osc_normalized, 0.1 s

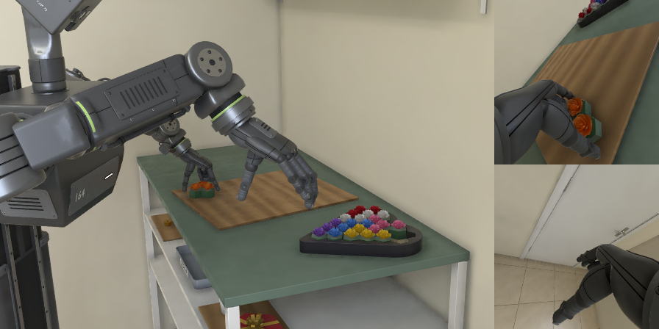R 524 -218 308, 0 0 -100, 100 0 0, 81, tips 13 -10 103, 18 89 104, 3 89 105, -11 90 102, -24 88 86. L 134 587 33, 1 -5 -100, -98 -20 0, 59, tips 13 9 103, 13 -87 104, 6 -36 62, -8 -34 55, -18 -33 50. Base. Camera 699 -1039 603, -24 93 -28, 97 24 -4

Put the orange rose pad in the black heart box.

[0.000, 0.000, 0.000, 0.000, 0.000, 0.000, -1.00, 0.000, 0.000, 0.000, 0.000, 0.000, 0.000, 0.000, 0.000, 0.000, 0.000, 0.000, 0.000, 0.000, 0.000, 0.000, 0.000, 0.000, 0.000, 0.000, 0.000, 0.000, -0.43, 0.000, -0.016, 0.003, 0.000, 0.007, 0.000, 0.000, 0.000, 0.000, 0.000, 0.000, 0.000, 0.000, 0.000, 0.000, 0.000, 0.000, 0.000]
